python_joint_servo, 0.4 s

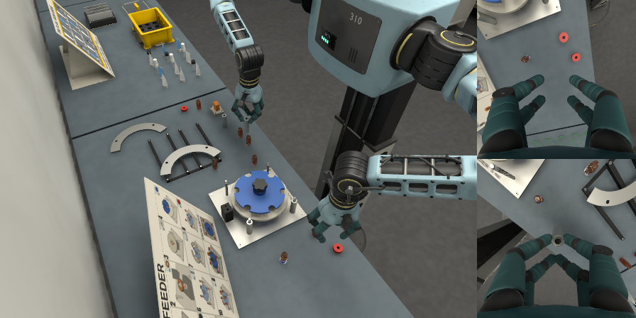R joints 73 60 -107 138 -120 76 -49, 285 -173 1005, 0 0 -100, 67 -74 1, 13, tips 18 -13 131, 19 17 131, -19 4 131, -19 -7 131. L joints 96 82 -121 129 75 -71 29, 339 307 1032, 0 0 -100, -94 34 0, 36, tips 18 26 131, 19 -26 131, -19 -26 131, -19 26 131. Torso joints 880. Base. Camera 714 544 1753, -31 -57 -76, -87 49 -2
right.servo_j([1.266, 1.044, -1.861, 2.403, -2.102, 1.332, -0.856])
right.gripper.move(0.013)
right.move_thumb(0.018, -0.013, 0.131)
right.move_index(0.019, 0.017, 0.131)
right.move_middle(-0.019, 0.004, 0.131)
right.move_ring(-0.019, -0.007, 0.131)
left.servo_j([1.678, 1.436, -2.107, 2.255, 1.302, -1.235, 0.514])
left.gripper.move(0.036)
left.move_thumb(0.018, 0.026, 0.131)
left.move_index(0.019, -0.026, 0.131)
left.move_middle(-0.019, -0.026, 0.131)
left.move_ring(-0.019, 0.026, 0.131)
torso.move(0.880)
base.move(0.000, 0.000, 0.000)

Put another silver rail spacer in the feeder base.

right.servo_j([1.259, 0.713, -1.817, 2.287, -2.058, 1.398, -0.658])
right.gripper.move(0.000)
right.move_thumb(0.018, -0.006, 0.129)
right.move_index(0.019, 0.007, 0.127)
right.move_middle(-0.019, -0.005, 0.126)
right.move_ring(-0.019, 0.002, 0.126)
left.servo_j([1.679, 1.438, -2.106, 2.256, 1.303, -1.236, 0.513])
left.move_index(0.019, -0.025, 0.131)
left.move_ring(-0.019, 0.026, 0.130)
